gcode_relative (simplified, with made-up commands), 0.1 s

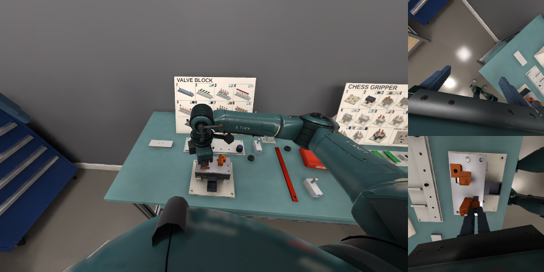R 399 -60 962, -1 0 -100, -100 -2 1, 8. L 403 400 1210, 24 8 -97, 34 -94 0, 110. Base. Head -10 45. Camera 109 -15 1396, 70 -12 -71, -17 -98 0

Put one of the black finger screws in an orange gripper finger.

T1 G91 G1 X0.6 Y0.1 Z0.0 A-0.4 B-0.2 C-4.2 S22.4
